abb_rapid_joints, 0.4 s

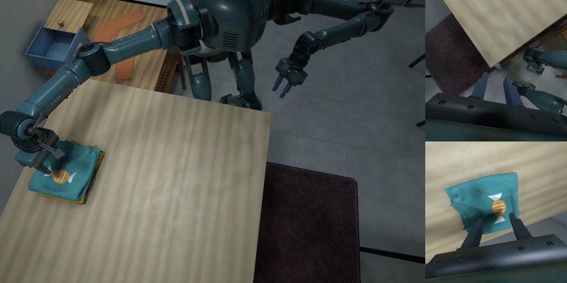R joints 103 87 -80 50 -109 93 -96, 324 -779 159, 13 -22 -97, 81 -53 23, 57. L joints 98 48 -90 137 -95 70 9, 338 77 106, 22 -33 -92, -97 -16 -17, 34. Torso joints 259. Base. Camera 679 -392 884, -29 16 -94, 39 92 4
T_ROB_R: MoveAbsJ [102.6,86.9,-80.3,50.1,-109.2,93.3,-95.9], vmax, fine, tool0;
T_ROB_R: g_MoveTo 56.7;
T_ROB_L: MoveAbsJ [98.2,47.9,-90.5,137.3,-95.2,70.3,9.0], vmax, fine, tool0;
T_ROB_L: g_MoveTo 34.3;
Set_torso [258.8];
Set_base [0.0,0.0,0.0];

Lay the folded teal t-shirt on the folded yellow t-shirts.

T_ROB_R: MoveAbsJ [103.1,91.9,-78.9,59.8,-109.0,99.3,-92.2], vmax, fine, tool0;
T_ROB_R: g_MoveTo 109.7;
